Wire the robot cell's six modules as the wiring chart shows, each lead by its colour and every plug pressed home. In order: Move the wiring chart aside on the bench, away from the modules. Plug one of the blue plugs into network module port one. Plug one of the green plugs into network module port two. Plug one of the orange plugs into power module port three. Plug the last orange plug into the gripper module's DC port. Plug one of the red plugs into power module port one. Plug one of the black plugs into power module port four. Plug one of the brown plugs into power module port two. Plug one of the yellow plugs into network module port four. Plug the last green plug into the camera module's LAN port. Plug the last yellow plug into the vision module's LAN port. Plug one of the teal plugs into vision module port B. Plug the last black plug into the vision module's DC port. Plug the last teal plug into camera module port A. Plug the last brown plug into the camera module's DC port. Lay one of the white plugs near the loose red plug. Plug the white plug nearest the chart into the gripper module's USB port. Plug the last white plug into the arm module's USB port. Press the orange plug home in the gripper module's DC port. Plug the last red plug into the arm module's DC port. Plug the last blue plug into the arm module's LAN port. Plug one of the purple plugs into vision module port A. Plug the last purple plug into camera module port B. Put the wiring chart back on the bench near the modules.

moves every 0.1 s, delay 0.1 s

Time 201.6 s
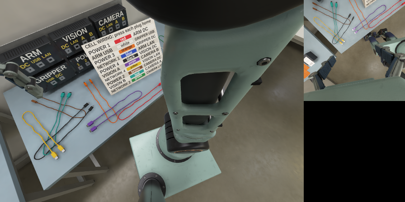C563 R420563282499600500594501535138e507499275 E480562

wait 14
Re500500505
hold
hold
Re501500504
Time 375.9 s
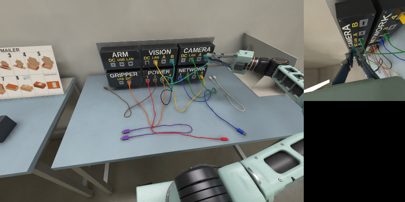C545 R578581417416507553509600501011e615572295 E492545

R499523508e497505510
R500514503
hold
hold
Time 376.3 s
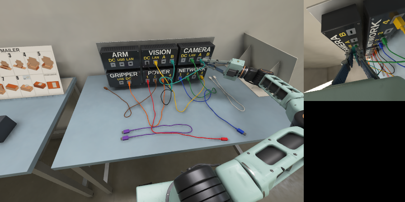C545 R577590422416500554500600500011e613576300 E492545

hold
hold
hold
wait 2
R500503506500502500500e498496504
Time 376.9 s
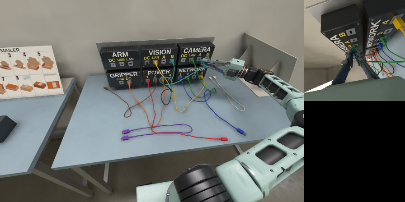C545 R578590422416500554500600500011e613576300 E492545

R500506512500503500500e496496508
R499505512e495497510
R499502510e494496510
R499500509500501500500e495496509
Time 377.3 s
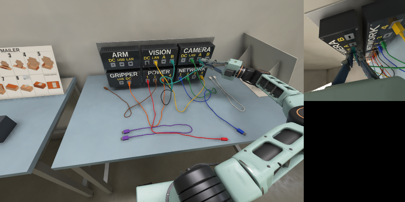C545 R577592427417500556500600500011e612575303 E492545

R499499508e495496508
R499499507
hold
hold
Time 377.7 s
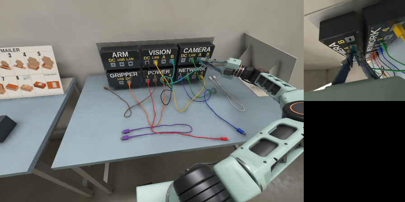C545 R577592429417501556500600500011e610573307 E492545

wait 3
R499500505
hold
hold
R498500511
R497499517
R498499515
R498500512
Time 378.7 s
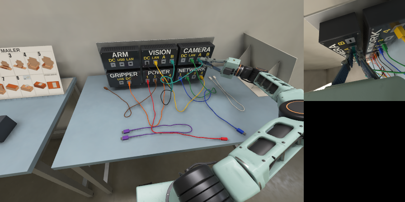C545 R577592430416501555500600499011e609574310 E492545

R499500508
R499500505
R499500505
R499500505
